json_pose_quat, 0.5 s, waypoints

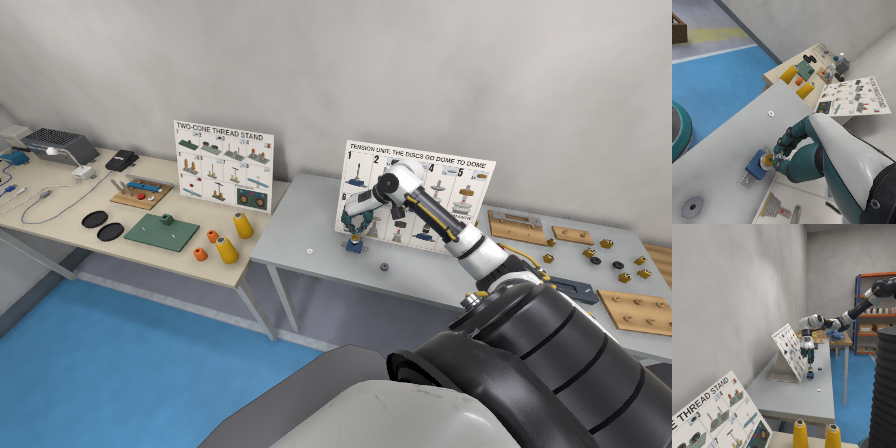R 423 -348 103, 0 0 -100, 62 79 0, 6, tips 15 36 125, 24 55 125, 6 59 125, -10 43 56, -22 42 51. Base. Head -32 50. Camera 57 -46 688, 54 -34 -77, -53 -85 0
{"arm": {"position": [0.423, -0.348, 0.103], "rotation": [0.002, -0.327, -0.945, -0.001], "gripper": 0.006, "thumb": [0.015, 0.036, 0.125], "index": [0.024, 0.055, 0.125], "middle": [0.006, 0.059, 0.125], "ring": [-0.010, 0.043, 0.056], "little": [-0.022, 0.042, 0.051]}, "base": [0.000, 0.000, 0.000], "head": [-0.560, 0.873]}

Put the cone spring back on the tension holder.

{"arm": {"position": [0.423, -0.347, 0.095], "gripper": 0.000, "thumb": [0.016, 0.045, 0.122], "index": [0.023, 0.052, 0.124], "middle": [0.006, 0.052, 0.122], "ring": [-0.010, 0.044, 0.056], "little": [-0.021, 0.042, 0.051]}}
